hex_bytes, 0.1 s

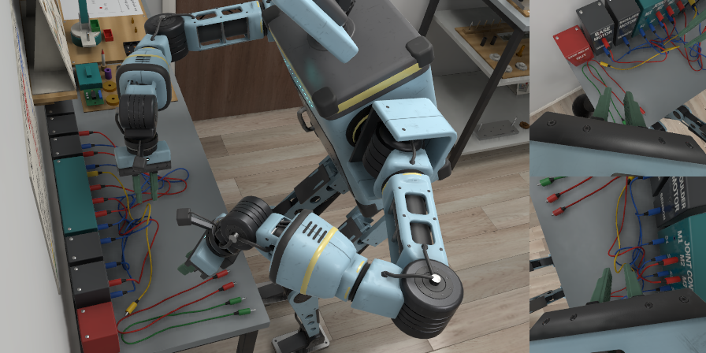R -141 989 849, 9 96 -25, -94 0 -34, 23. L -29 935 641, -46 87 18, 38 1 93, 23. Base. Camera 1110, 9 72 69, 99 -13 0

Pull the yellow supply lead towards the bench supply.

7FB7E6841800800800D21800800800800800800C97800800800
